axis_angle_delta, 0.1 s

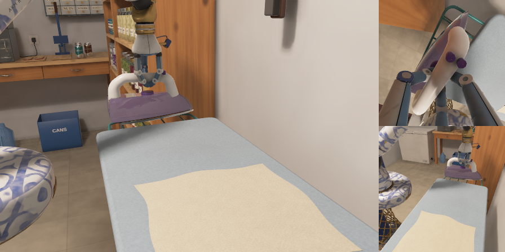R 508 361 994, -1 1 -100, -1 -100 -1, 4, tips 0 -20 145, 5 2 145, -5 2 145. Camera 313 -623 1195, 30 90 -33, 95 -32 -3

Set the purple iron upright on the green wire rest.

position: -0.1 0.0 -0.1; rotation: 1.00 -0.06 -0.02 0.3; gripper: 2.0; thumb: 0.0 2.2 -1.2; index: -2.8 -1.5 -2.4; middle: 2.7 -1.5 -2.4
